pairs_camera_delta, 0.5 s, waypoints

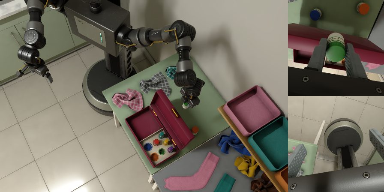R -544 -109 1502, -3 40 91, -86 -48 18, 110. L 235 40 1548, -3 40 92, 51 80 -33, 31. Base. Camera 1753, 3 -40 -91

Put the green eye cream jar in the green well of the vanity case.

R: position x=+0 y=+0 z=+0 | L: position x=-92 y=+96 z=-28 rotation rx=-0.2 ry=-0.1 rz=+0.1 grip=-30 | base forward=+0 left=+0 turn_left=+0.0
